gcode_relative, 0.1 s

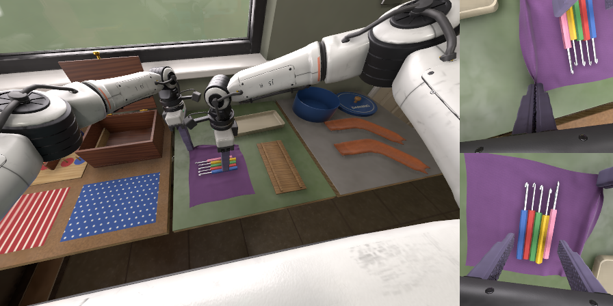R 472 -47 43, 0 0 -100, 100 2 0, 76. L 567 76 24, -21 -10 -97, -98 3 21, 2. Base. Head -10 52. Camera 144 -13 495, 61 -11 -79, -17 -98 0

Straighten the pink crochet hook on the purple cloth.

T1 G91 G1 X-1.3 Y0.8 Z-3.8
T2 G91 G1 X0.0 Y0.0 Z0.0 A0.0 B0.0 C0.0 S0.0
